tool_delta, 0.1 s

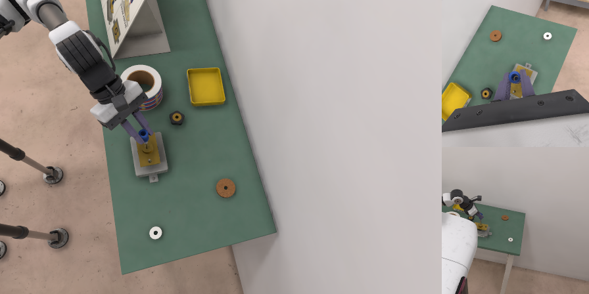R -94 647 269, 48 78 -40, -63 -1 -78, 21. Camera 805, 14 92 35, 99 -15 0

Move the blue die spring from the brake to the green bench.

R507500493500500500489
